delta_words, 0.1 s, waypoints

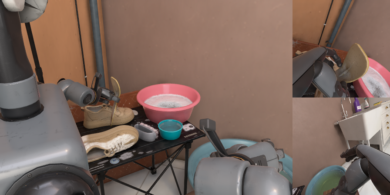R 201 361 484, -2 54 84, 99 -10 9, 96, tips 17 -13 122, 29 106 123, 6 107 125, -18 107 121. L -143 482 1049, 78 49 38, 49 -12 -86, 22, tips 17 -20 108, 26 -72 109, 6 -44 73, -13 -40 65. Camera 1124, -1 42 91, 100 3 0

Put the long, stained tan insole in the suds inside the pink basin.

R right 0 L right 23 up 73 away 5 close 2t500499499i500502499m500500500r500500499
